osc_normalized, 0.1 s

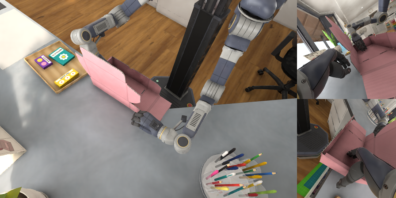R 449 -218 773, -1 -10 -99, -14 98 -10, 96, tips 15 -11 123, 21 106 124, 4 107 125, -13 107 121, -28 104 102. L 516 83 795, 0 -68 -73, -18 72 -67, 3, tips 15 -38 124, 21 -56 125, 4 -56 126, -12 -57 121, -28 -59 109. Base. Camera 808 282 1554, -45 -26 -86, -65 75 11

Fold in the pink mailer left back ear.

[0.000, 0.000, 0.000, 0.000, 0.000, 0.000, -1.00, 0.000, 0.000, 0.000, 0.000, 0.000, 0.000, 0.000, 0.000, 0.000, 0.000, 0.000, 0.000, 0.000, 0.000, 0.000, -0.038, -0.023, -0.003, 0.004, -0.001, -0.004, 0.92, 0.000, 0.000, 0.000, 0.000, 0.000, 0.000, 0.000, 0.000, 0.000, 0.000, 0.000, 0.000, 0.000, 0.000, 0.000, 0.000, 0.000, 0.000]
